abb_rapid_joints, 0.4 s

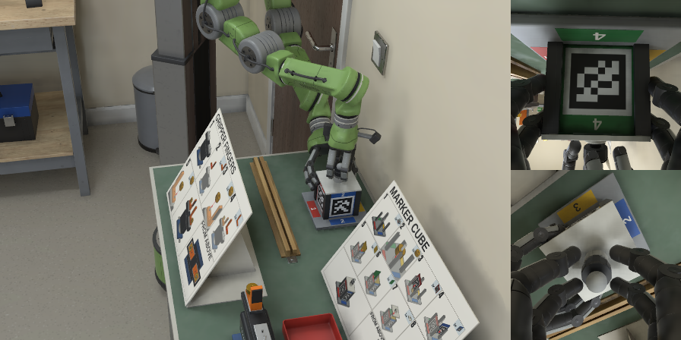R joints 29 -3 68 37 134 128 -165, 487 -428 933, 0 0 -100, -1 -100 0, 26, tips 18 -21 147, 18 21 147, -18 22 147, -18 -22 147. L joints -55 25 9 44 19 -22 -100, 466 -396 869, 42 -75 -50, 87 49 0, 91, tips 18 55 148, 18 -52 147, -18 -48 147, -18 50 147. Torso joints 776. Base. Camera 697 -1882 2025, -23 76 -60, 95 30 2
T_ROB_R: MoveAbsJ [29.4,-3.0,67.9,37.5,134.3,128.0,-164.7], vmax, fine, tool0;
T_ROB_R: g_MoveTo 26.3;
T_ROB_R: Set_thumb [18.4,-21.2,146.5];
T_ROB_R: Set_index [18.4,21.2,146.9];
T_ROB_R: Set_middle [-18.4,22.4,146.5];
T_ROB_R: Set_ring [-18.4,-21.8,146.6];
T_ROB_L: MoveAbsJ [-55.4,25.4,8.9,44.3,19.5,-22.3,-100.2], vmax, fine, tool0;
T_ROB_L: g_MoveTo 90.9;
T_ROB_L: Set_thumb [18.4,54.8,147.7];
T_ROB_L: Set_index [18.4,-52.1,146.9];
T_ROB_L: Set_middle [-18.4,-47.9,147.1];
T_ROB_L: Set_ring [-18.4,50.4,147.0];
Set_torso [776.4];
Set_base [0.0,0.0,0.0];

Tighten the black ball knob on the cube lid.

T_ROB_R: MoveAbsJ [29.4,-3.0,67.9,37.4,134.3,128.0,-164.6], vmax, fine, tool0;
T_ROB_R: g_MoveTo 5.4;
T_ROB_R: Set_thumb [18.4,-10.7,146.0];
T_ROB_R: Set_index [18.4,9.5,145.9];
T_ROB_R: Set_middle [-18.4,10.7,145.6];
T_ROB_R: Set_ring [-18.4,-10.1,145.6];
T_ROB_L: MoveAbsJ [-55.3,25.4,8.9,44.3,19.7,-22.2,-100.6], vmax, fine, tool0;
T_ROB_L: g_MoveTo 75.8;
T_ROB_L: Set_thumb [18.4,45.0,148.5];
T_ROB_L: Set_index [18.4,-31.0,146.8];
T_ROB_L: Set_middle [-18.4,-31.4,146.2];
T_ROB_L: Set_ring [-18.4,31.1,146.0];
